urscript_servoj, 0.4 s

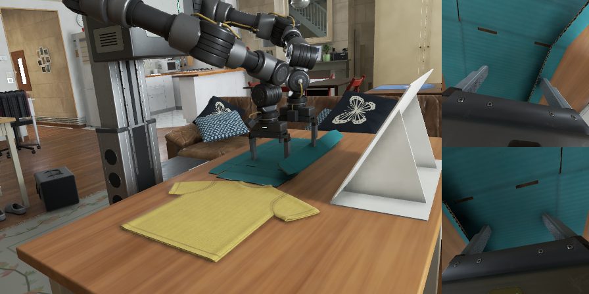R joints 64 -10 -102 60 -70 -19 76, 451 47 15, 0 0 -100, -99 11 0, 110. L joints 71 19 -104 80 -68 -13 52, 504 170 44, -3 0 -100, 99 -13 -3, 110. Torso joints 835. Base. Camera 862 -961 338, -49 84 -24, 87 49 -8
servoj([1.1103, -0.1699, -1.7787, 1.0551, -1.2304, -0.3288, 1.3286]) # right
rq_move(0) # right
servoj([1.2397, 0.3402, -1.8109, 1.3964, -1.1880, -0.2247, 0.9148]) # left
rq_move(0) # left
set_torso([0.835])
set_base([0.000, 0.000, 0.0000])

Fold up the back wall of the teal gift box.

servoj([1.0976, -0.1750, -1.7882, 1.0181, -1.2115, -0.3248, 1.3151]) # right
servoj([1.2336, 0.3239, -1.8172, 1.3513, -1.1951, -0.1879, 0.8877]) # left
set_torso([0.834])
